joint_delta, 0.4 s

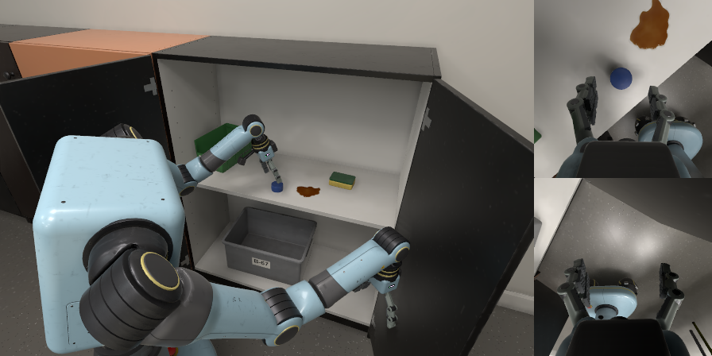R joints 53 -9 69 -8 -107 4, 628 -161 562, 0 0 -100, 0 -100 0, 104. L joints 39 34 103 36 -106 8, 580 407 681, 34 -1 -94, 0 -100 1, 80. Torso joints 174. Camera 139 -576 1336, 33 78 -53, 92 -39 -1

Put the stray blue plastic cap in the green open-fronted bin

L496489471483527480500
